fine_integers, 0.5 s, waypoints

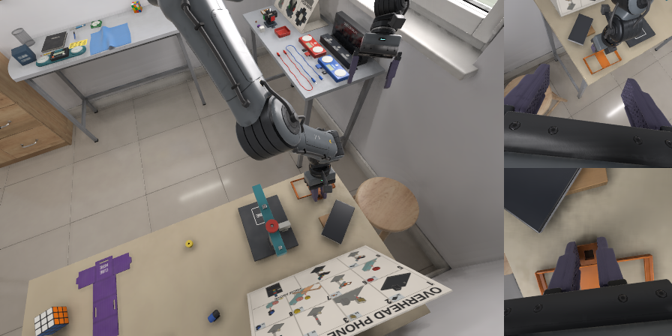R 378 -180 18, 23 -21 -95, -68 -74 0, 25. L 374 82 334, 15 -71 -69, -98 -21 0, 94. Base. Camera 407 -561 818, -34 39 -86, 85 51 -10
37827,-17970,1783,27929,-10913,4433,2482,37351,8211,33435,19427,-15776,8391,9400,0,0,0

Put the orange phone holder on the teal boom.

37314,-19014,7337,27926,-10921,4441,32,37351,8210,33438,19427,-15775,8392,9400,-12,-18,0
